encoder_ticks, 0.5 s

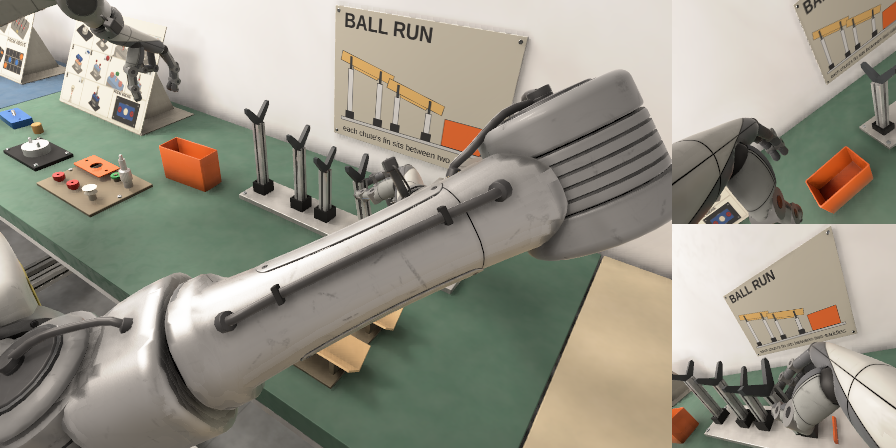R joints 111 64 -128 99 -105 -17 -76, 660 -99 936, 0 86 -50, 100 3 5, 14, tips 16 37 133, 25 67 135, 5 66 134, -11 47 60. L joints 63 90 -40 94 -94 74 -156, 610 427 1014, 0 0 -100, -100 -2 0, 69, tips 12 -8 134, 25 -94 135, 7 -94 135, -11 -44 71. Torso joints 561. Base. Camera 41 -498 1387, 65 49 -58, 61 -79 1
3314,2775,589,3171,853,1852,1183,14,16,37,133,25,67,135,5,66,134,-11,47,60,2762,3075,1587,3123,976,2889,272,69,12,-8,134,25,-94,135,7,-94,135,-11,-44,71,561,0,0,2048

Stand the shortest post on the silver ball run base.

3197,2751,641,3082,871,1724,1212,0,12,71,117,22,48,127,5,49,126,-11,47,60,2762,3076,1587,3123,977,2889,272,69,12,-8,134,25,-94,135,7,-94,135,-11,-44,71,561,0,0,2048
